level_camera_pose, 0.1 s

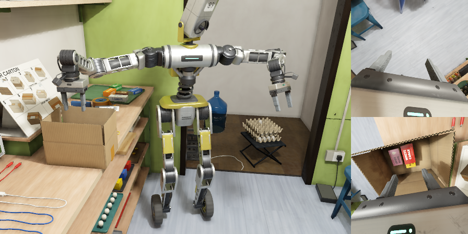R -415 434 1142, 0 100 0, -100 0 10, 64. L 543 496 1351, 25 91 -34, -80 -1 -60, 90. Base. Camera 675, 1 38 92, 100 -1 0
R396609535500600500400500510064 L636624588525591466420499440090 B500500500

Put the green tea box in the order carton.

R396607542500600500401500512064
